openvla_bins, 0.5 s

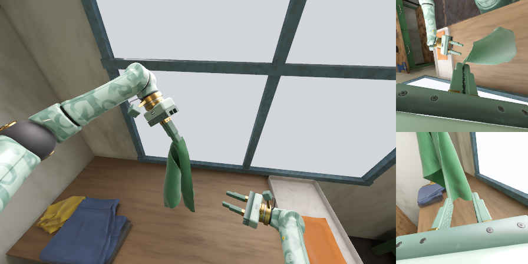R 117 266 582, -88 -18 44, 46 -55 70, 38. L -70 22 477, 50 84 20, -68 24 69, 2. Base. Head 8 38. Camera 1611, 0 -79 -62

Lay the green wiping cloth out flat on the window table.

124 155 134 130 140 143 80 127 118 127 126 88 97 0 128 128 128 128 128
